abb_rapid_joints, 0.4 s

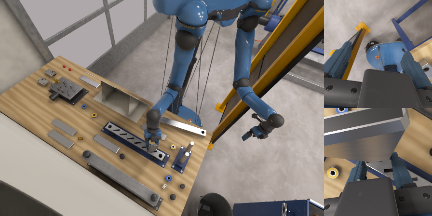R joints 56 -4 116 13 -87 -36, 350 -528 950, 41 -21 -89, -32 -94 8, 47. L joints -17 33 76 0 -109 -2, 598 54 992, 0 0 -100, -33 -95 0, 94. Torso joints 765. Base. Camera 616 -702 1884, -43 33 -84, 48 87 9
T_ROB_R: MoveAbsJ [56.2,-4.2,116.0,13.1,-87.1,-36.3], vmax, fine, tool0;
T_ROB_R: g_MoveTo 47.0;
T_ROB_L: MoveAbsJ [-17.4,33.1,76.1,-0.1,-109.0,-1.7], vmax, fine, tool0;
T_ROB_L: g_MoveTo 94.0;
Set_torso [765.3];
Set_base [0.0,0.0,0.0];

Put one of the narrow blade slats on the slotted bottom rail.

T_ROB_R: MoveAbsJ [59.5,-10.0,116.7,19.8,-78.0,-36.4], vmax, fine, tool0;
T_ROB_R: g_MoveTo 33.9;
T_ROB_L: MoveAbsJ [-17.3,33.1,76.0,-0.1,-109.0,-1.7], vmax, fine, tool0;
Set_base [0.0,0.2,0.0];
